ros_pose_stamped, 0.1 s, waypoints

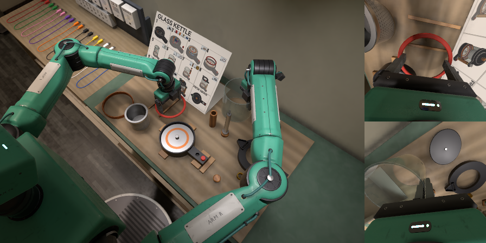R 771 -173 121, 1 0 -100, -34 -94 0, 4. L 598 117 70, 0 0 -100, 100 -4 0, 100. Base. Camera 217 -350 916, 35 37 -86, 66 -75 -6
right_pose: {position: {x: 0.7712, y: -0.1725, z: 0.1213}, orientation: {x: 0.985, y: -0.172, z: 0.003, w: 0.000}}
right_gripper: {position: 0.0037}
left_pose: {position: {x: 0.5985, y: 0.1173, z: 0.0701}, orientation: {x: -0.722, y: -0.692, z: -0.001, w: 0.000}}
left_gripper: {position: 0.1003}
base: {forward: 0.0000, left: 0.0000, turn_left: 0.000}

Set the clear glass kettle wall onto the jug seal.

right_pose: {position: {x: 0.7716, y: -0.1729, z: 0.1221}, orientation: {x: 0.985, y: -0.171, z: 0.002, w: -0.001}}
right_gripper: {position: 0.0000}
left_pose: {position: {x: 0.5757, y: 0.0688, z: 0.0834}, orientation: {x: -0.721, y: -0.693, z: 0.001, w: 0.001}}
left_gripper: {position: 0.1054}
base: {forward: -0.0001, left: 0.0000, turn_left: 0.000}
